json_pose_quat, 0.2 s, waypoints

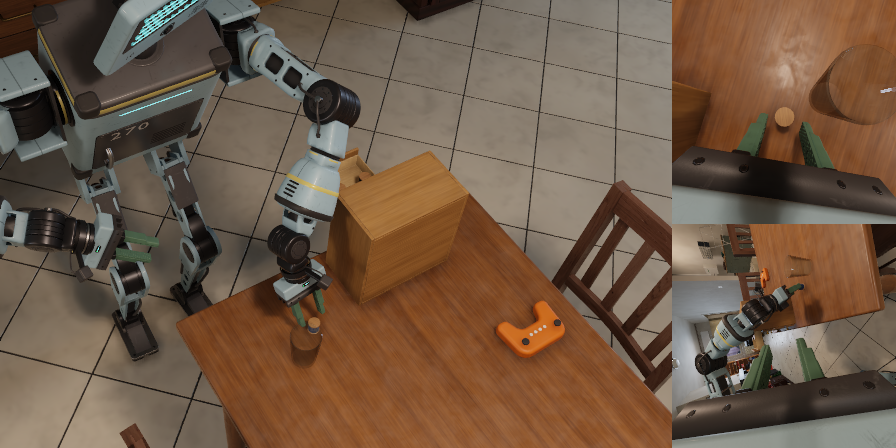R 425 -154 272, 34 83 -44, 0 -47 -88, 35. L 616 135 51, 38 9 -92, 9 -99 -6, 45. Camera 1397 -464 1665, -48 39 -79, 54 84 8
{"right": {"position": [0.425, -0.154, 0.272], "rotation": [0.507, -0.844, 0.089, -0.151], "gripper": 0.035}, "left": {"position": [0.616, 0.135, 0.051], "rotation": [0.040, -0.979, -0.039, -0.196], "gripper": 0.045}}

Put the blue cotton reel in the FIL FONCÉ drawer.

{"right": {"position": [0.425, -0.153, 0.272], "rotation": [0.507, -0.844, 0.089, -0.149]}, "left": {"position": [0.625, 0.137, 0.030], "rotation": [0.040, -0.979, -0.039, -0.197], "gripper": 0.042}}
